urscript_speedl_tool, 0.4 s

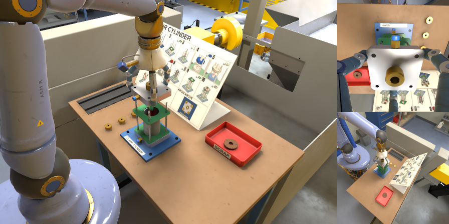R -43 436 630, 0 100 0, -20 0 98, 101, tips 0 -55 146, 54 33 146, -48 30 146. Base. Camera 646, 2 64 77, 100 -3 0

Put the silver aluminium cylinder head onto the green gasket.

speedl(in_tool([0.000, 0.000, 0.011, 0.00, 0.00, 0.00]), a=5)
rq_move(100)
set_thumb([0.000, 0.000, 0.000])
set_index([0.000, 0.000, 0.000])
set_middle([0.000, 0.000, 0.000])
set_base([0.000, 0.000, 0.000])
